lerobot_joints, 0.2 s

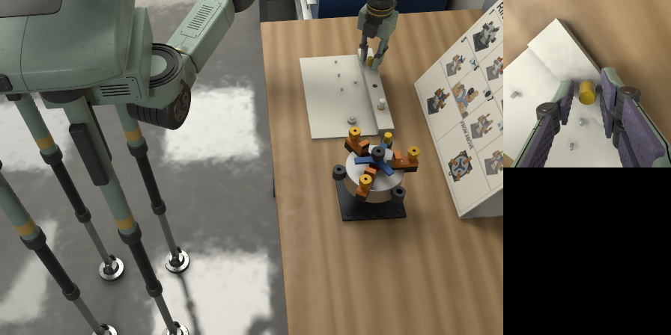R joints -65 100 84 82 -100 -98 111, 757 229 51, 0 0 -100, 78 -63 0, 27. Torso joints 606. Base. Camera 409 -854 1009, 1 61 -79, 100 -6 -4
{"j1.pos": -65.0, "j2.pos": 100.5, "j3.pos": 83.8, "j4.pos": 81.7, "j5.pos": -99.5, "j6.pos": -97.6, "j7.pos": 110.9, "grip.pos": 23, "t1.pos": 605.7, "forward.pos": 0.0, "left.pos": 0.0, "turn_left.pos": 0.0}

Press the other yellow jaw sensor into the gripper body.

{"j1.pos": -65.0, "j2.pos": 100.5, "j3.pos": 83.7, "j4.pos": 81.7, "j5.pos": -99.6, "j6.pos": -97.6, "j7.pos": 110.9, "grip.pos": 6, "t1.pos": 605.8, "forward.pos": 0.0, "left.pos": 0.1, "turn_left.pos": 0.0}
